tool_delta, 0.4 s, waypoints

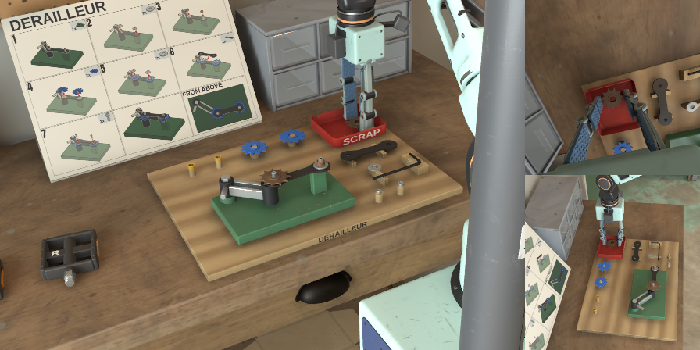R 121 635 1186, 0 100 0, 40 0 -92, 47. Base. Camera 1555, -5 53 84, 100 9 0

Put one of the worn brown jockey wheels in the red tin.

R500500501500500500515 B500500500
